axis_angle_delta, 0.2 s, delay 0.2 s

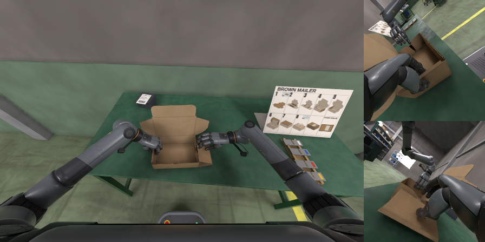R 452 -119 80, -3 67 -74, -3 74 67, 41, tips 16 18 124, 26 75 125, 6 75 125, -15 76 121. L 435 149 59, 0 0 -100, -1 100 0, 3, tips 17 -37 123, 24 -57 124, 6 -57 124, -13 -57 120. Base. Head 0 49. Camera 126 -2 667, 66 0 -75, 0 -100 0

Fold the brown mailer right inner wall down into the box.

right position: 0.0 2.7 -0.3; rotation: -0.98 -0.20 0.06 0.8; gripper: 4.0; thumb: 0.0 0.0 0.0; index: 0.0 0.0 0.0; middle: 0.0 0.1 0.0; ring: 0.0 0.0 0.0
left position: -0.1 0.2 -0.7; rotation: -0.09 0.99 0.13 0.5; gripper: 0.0; thumb: 0.4 -2.7 -1.2; index: -0.1 1.5 -0.6; middle: 0.0 0.7 -0.3; ring: 0.0 0.3 -0.1
base: 0.0 0.0 0.0
head: -0.2 0.1
